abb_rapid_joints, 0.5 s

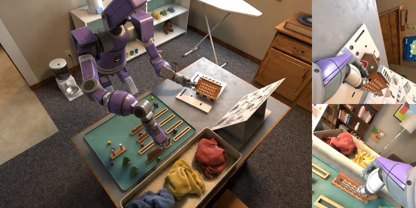R joints 107 26 -74 58 -123 61 -149, 727 -164 932, 0 0 -100, 100 6 0, 27, tips 15 26 125, 24 68 126, 6 68 126, -10 40 66. L joints 30 21 -16 123 145 84 13, 519 313 910, 95 30 4, 15 -60 79, 1, tips 15 -37 124, 24 -52 125, 7 -54 125, -10 -43 56. Torso joints 402. Base. Camera 1111 -478 1816, -52 40 -76, 61 79 -1
T_ROB_R: MoveAbsJ [107.2,26.2,-73.8,58.3,-122.5,61.0,-149.0], vmax, fine, tool0;
T_ROB_R: g_MoveTo 26.7;
T_ROB_R: Set_thumb [15.3,26.1,124.9];
T_ROB_R: Set_index [23.8,67.7,125.6];
T_ROB_R: Set_middle [6.2,67.9,125.7];
T_ROB_R: Set_ring [-9.9,40.1,65.6];
T_ROB_L: MoveAbsJ [30.1,20.5,-15.9,122.9,145.4,84.4,13.5], vmax, fine, tool0;
T_ROB_L: g_MoveTo 0.9;
T_ROB_L: Set_thumb [15.1,-37.0,123.9];
T_ROB_L: Set_index [24.1,-51.8,124.7];
T_ROB_L: Set_middle [6.8,-54.0,125.4];
T_ROB_L: Set_ring [-10.0,-42.9,55.6];
Set_torso [401.5];
Set_base [0.0,0.0,0.0];

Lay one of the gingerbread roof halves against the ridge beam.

T_ROB_R: Set_thumb [15.1,26.2,124.9];
T_ROB_R: Set_index [23.8,67.8,125.6];
T_ROB_R: Set_ring [-9.9,40.8,65.0];
T_ROB_L: MoveAbsJ [30.1,20.5,-15.9,122.8,145.5,84.4,13.6], vmax, fine, tool0;
T_ROB_L: g_MoveTo 8.1;
T_ROB_L: Set_thumb [14.7,-34.0,124.1];
T_ROB_L: Set_index [24.4,-56.3,124.9];
T_ROB_L: Set_middle [7.0,-58.2,125.5];
T_ROB_L: Set_ring [-10.0,-42.0,56.1];
Set_base [0.0,0.1,0.0];
